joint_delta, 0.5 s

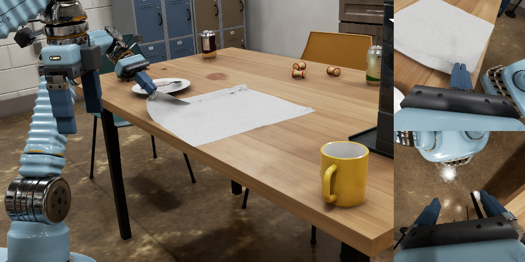R joints -59 18 -5 64 -11 114 51, 313 13 207, 0 0 -100, 0 100 0, 94. L joints 86 12 -6 63 48 109 67, 215 656 72, 69 -37 -62, -47 -88 0, 2. Torso joints 239. Camera 680 -667 439, -23 91 -35, 97 21 -8

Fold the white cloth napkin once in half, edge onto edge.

R500501500499500500500500 L431454516459470442660501
